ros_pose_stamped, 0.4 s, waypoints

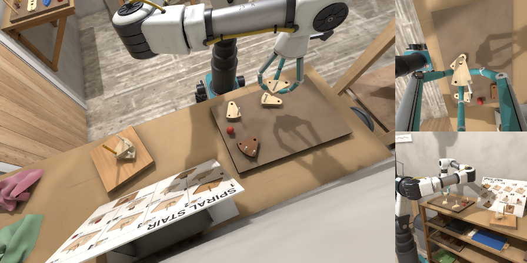R 478 44 130, -1 2 -100, 86 -52 -2, 41, tips 0 -26 198, 24 14 199, -23 13 199. Base. Camera 828 -222 621, -44 -2 -90, 16 98 -10
pose: {position: {x: 0.4780, y: 0.0444, z: 0.1302}, orientation: {x: -0.870, y: -0.492, z: 0.000, w: 0.009}}
gripper: {position: 0.0412}
thumb: {thumb_x: 0.0000, thumb_y: -0.0264, thumb_z: 0.1983}
index: {index_x: 0.0245, index_y: 0.0144, index_z: 0.1990}
middle: {middle_x: -0.0226, middle_y: 0.0135, middle_z: 0.1988}
base: {forward: 0.0000, left: 0.0000, turn_left: 0.000}

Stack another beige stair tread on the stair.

pose: {position: {x: 0.4928, y: -0.1205, z: 0.1530}, orientation: {x: -0.971, y: -0.239, z: 0.012, w: 0.014}}
gripper: {position: 0.0262}
thumb: {thumb_x: 0.0000, thumb_y: -0.0113, thumb_z: 0.1943}
index: {index_x: 0.0017, index_y: 0.0002, index_z: 0.1914}
middle: {middle_x: -0.0016, middle_y: 0.0025, middle_z: 0.1918}
base: {forward: 0.0000, left: 0.0002, turn_left: 0.000}
